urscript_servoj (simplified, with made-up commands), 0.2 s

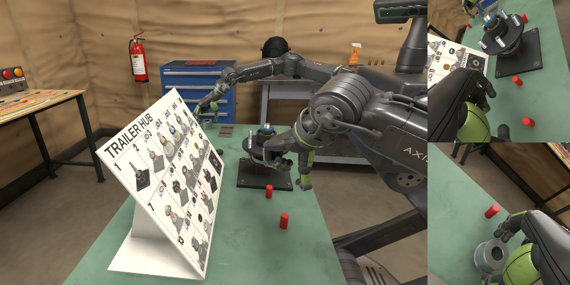R joints 101 46 -108 75 -95 48 -154, 640 -286 37, -1 0 -100, 99 14 -1, 58, tips 15 11 124, 24 83 125, 6 83 125, -10 40 66, -21 39 60. L joints -29 91 49 119 120 -74 -31, 347 304 133, 0 -1 -100, -46 89 -1, 28, tips 16 -17 107, 16 -76 107, 6 -44 74, -10 -40 66, -22 -39 59. Torso joints 321. Base. Camera 428 748 423, 16 -89 -43, -99 -17 -2
right: servoj([1.7707, 0.8003, -1.8916, 1.3150, -1.6574, 0.8415, -2.6807])
right: rq_move(102)
right: set_thumb([0.015, 0.011, 0.124])
right: set_index([0.024, 0.083, 0.125])
right: set_middle([0.006, 0.083, 0.125])
right: set_ring([-0.010, 0.040, 0.066])
right: set_little([-0.021, 0.039, 0.060])
left: servoj([-0.5112, 1.5949, 0.8522, 2.0821, 2.0949, -1.2911, -0.5370])
left: rq_move(181)
left: set_thumb([0.016, -0.017, 0.107])
left: set_index([0.016, -0.076, 0.107])
left: set_middle([0.006, -0.044, 0.074])
left: set_ring([-0.010, -0.040, 0.066])
left: set_little([-0.022, -0.039, 0.059])
set_torso([0.321])
set_base([0.000, 0.000, 0.0000])

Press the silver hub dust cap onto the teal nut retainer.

right: servoj([1.7626, 0.7992, -1.8936, 1.3149, -1.6638, 0.8332, -2.6753])
right: rq_move(103)
left: set_thumb([0.016, -0.016, 0.107])
left: set_index([0.017, -0.075, 0.107])
left: set_ring([-0.010, -0.041, 0.066])
set_base([0.000, 0.000, -0.0001])
